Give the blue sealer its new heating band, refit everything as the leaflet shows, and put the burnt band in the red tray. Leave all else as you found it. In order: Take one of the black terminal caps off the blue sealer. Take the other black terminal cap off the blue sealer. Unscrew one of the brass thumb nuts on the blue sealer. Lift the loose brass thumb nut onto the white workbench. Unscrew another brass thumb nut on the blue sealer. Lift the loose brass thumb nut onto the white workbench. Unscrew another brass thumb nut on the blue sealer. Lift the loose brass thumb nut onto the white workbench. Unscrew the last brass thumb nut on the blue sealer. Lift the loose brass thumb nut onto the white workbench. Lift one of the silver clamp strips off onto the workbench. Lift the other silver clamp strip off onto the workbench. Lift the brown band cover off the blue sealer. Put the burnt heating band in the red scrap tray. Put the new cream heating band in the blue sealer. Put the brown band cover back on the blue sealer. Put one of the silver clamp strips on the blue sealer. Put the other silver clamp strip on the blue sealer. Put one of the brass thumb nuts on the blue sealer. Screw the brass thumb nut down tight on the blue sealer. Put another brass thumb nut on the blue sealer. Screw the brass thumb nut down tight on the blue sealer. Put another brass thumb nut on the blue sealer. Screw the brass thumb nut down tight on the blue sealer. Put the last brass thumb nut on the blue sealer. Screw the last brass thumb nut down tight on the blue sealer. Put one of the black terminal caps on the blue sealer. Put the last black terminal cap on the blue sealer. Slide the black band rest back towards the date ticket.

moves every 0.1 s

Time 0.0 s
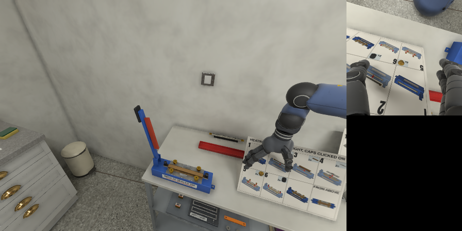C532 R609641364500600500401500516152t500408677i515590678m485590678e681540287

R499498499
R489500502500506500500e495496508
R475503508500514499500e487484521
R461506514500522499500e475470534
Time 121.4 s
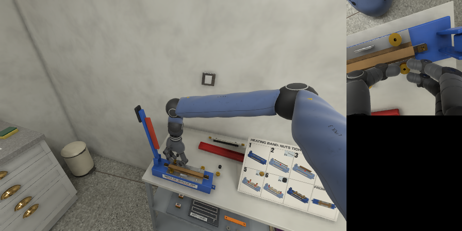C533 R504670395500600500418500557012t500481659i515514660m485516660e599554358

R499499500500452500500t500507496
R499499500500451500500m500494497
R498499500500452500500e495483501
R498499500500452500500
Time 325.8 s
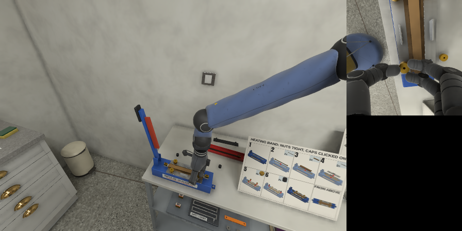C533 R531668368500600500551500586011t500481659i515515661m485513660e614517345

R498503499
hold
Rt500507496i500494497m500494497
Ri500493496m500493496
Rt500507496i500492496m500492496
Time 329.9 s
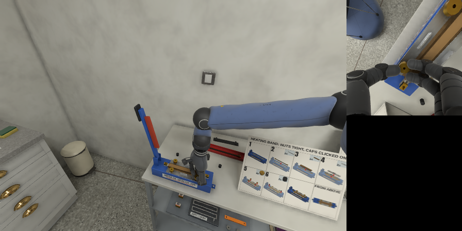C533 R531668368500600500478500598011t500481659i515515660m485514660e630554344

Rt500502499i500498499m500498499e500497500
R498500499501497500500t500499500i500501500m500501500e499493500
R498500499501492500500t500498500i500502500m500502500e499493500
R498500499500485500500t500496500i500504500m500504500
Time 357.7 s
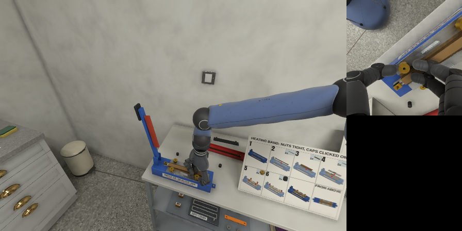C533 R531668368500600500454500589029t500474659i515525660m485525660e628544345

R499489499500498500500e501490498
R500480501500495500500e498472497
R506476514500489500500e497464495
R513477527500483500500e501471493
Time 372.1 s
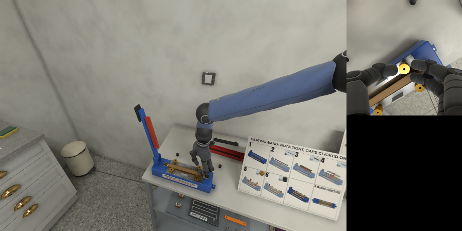C533 R536669383500600500557500418025t500476659i515522660m485523660e619525346

R499499499500452500500
R499498499500451500500
R499498499499451500500e491486500
R499498500500452500500
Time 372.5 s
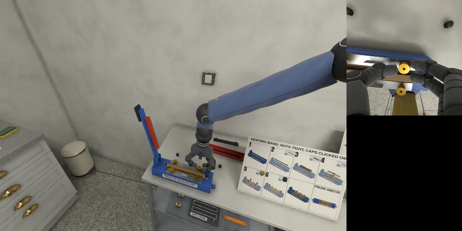C533 R536669383500600500598500480025t500476659i515523660m485523660e615518346

R499498500500452500500
R499499498500451500500e489486500
R499499499500451500500
R499498500500451499500
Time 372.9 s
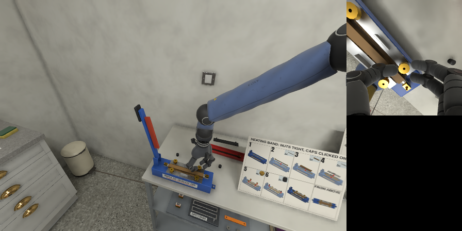C533 R536669383500600500585500553025t500476659i515523660m485523660e609511346

R499498500500452500500
R499498499500465500500e490490500
R500499499500485500500
R499499500500497500500
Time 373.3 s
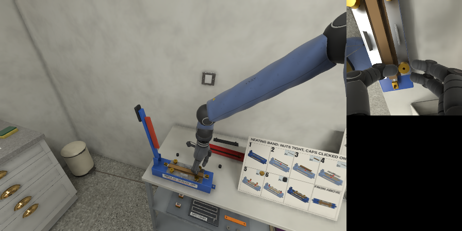C533 R537669383500600500556500583025t500476659i515523660m485523660e605506345

hold
Rt500501500m500499500
R499498499t500505500i500496500m500495500
Rt500505500
Rt500504500i500496500m500495500
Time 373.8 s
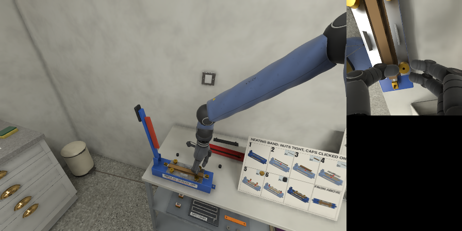C533 R536669383500600500556500583018t500479659i515520660m485520660e605506345

Rt500499500i500495500m500495500
Rm500495500
Ri500496500m500495500
Ri500495500m500495500
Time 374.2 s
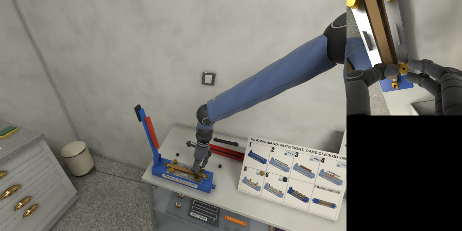C533 R537669383500600500556500583014t500478659i515515660m485514660e605506345

Rt500499500m500495500
Ri500495501m500500499
Rt500503499i500500499m500499499
Rt500505498i500498498m500497498
Rt500508497i500497497m500495498
Rt500506498
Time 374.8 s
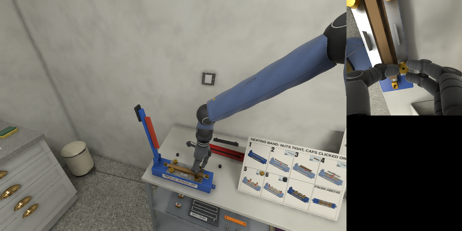C533 R537669383500600500557500582012t500479659i515513660m485513660e605506345

hold
R499499499500513500500
R499499499500533500500t500505497
R499499499500545500500t500506497m500494497
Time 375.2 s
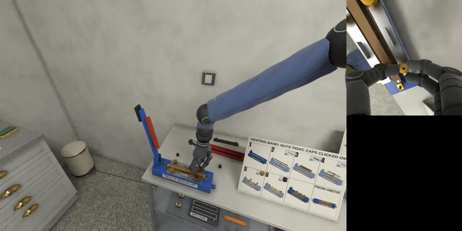C533 R537669383500600500580500559011t500479659i515513660m485513661e608509345

R499500499501547500500i500495497e513517501
R499500499501548500500t500507496m500493496
R498499499500548500500
R498500500500547500500e511517501
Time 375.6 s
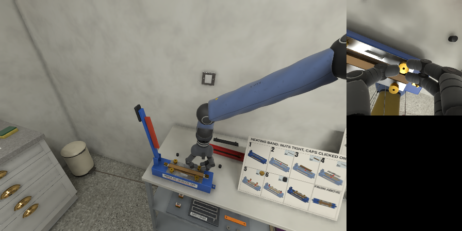C533 R537669383500600500599500489011t500480659i515514660m485513660e614516346

R498500500501548500500
R498499500501548500500
R499499500500547500500e510517500
R499500500500547500500
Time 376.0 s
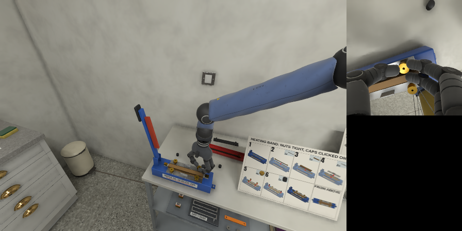C533 R536669383500600500567500426011t500480659i515513660m485513660e618522345

R499500500500548500500e509516500
R499499500500548500500
R499499500500548500500
R499500500501547500500e507516500
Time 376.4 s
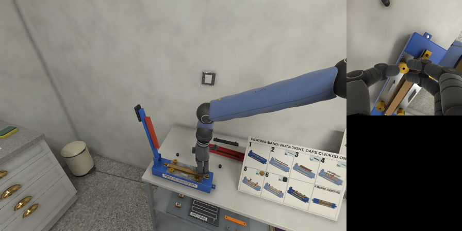C533 R536669383500600500499500400011t500480659i515514660m485513660e622530345

R499500500501547500500
R499499500500548500500
R500499500500548500500e507515499
R500500500500548500500
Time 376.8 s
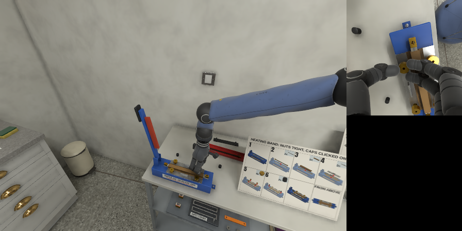C533 R536669383500600500432500427011t500480659i515514660m485513660e625536345

R500500500500548500500
R500500500500548500500e503515500
R500500500500547499500
R500500499500547500500
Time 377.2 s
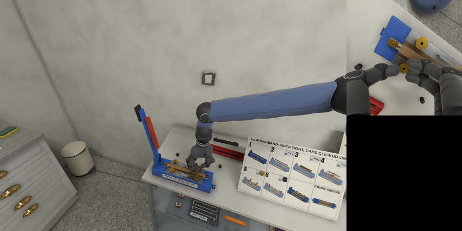C533 R536669383500600500400500492011t500480659i515514660m485514660e627542345

R500500499500548500500e507514498
R500500499500548500500
R500500499500547499500e502512500
R500500499500547499500
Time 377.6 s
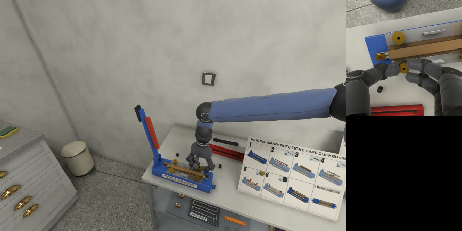C533 R536670383500600500421500562011t500480659i515514660m485514660e629547344

R500500498501548500500
R500500498501548500500e504513498
R500500498500547500500t500507496i500495498m500491495
R499500498500532500500
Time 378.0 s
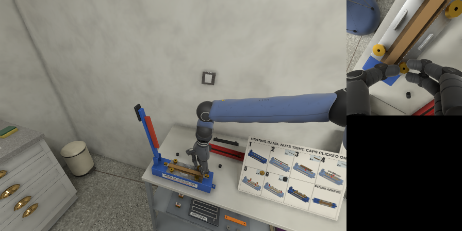C533 R536669383500600500480500598011t500480659i515514660m485514660e631552343

R499500498500513500500
hold
hold
R499500498500498500500t500505497i500497499m500494497e497492501
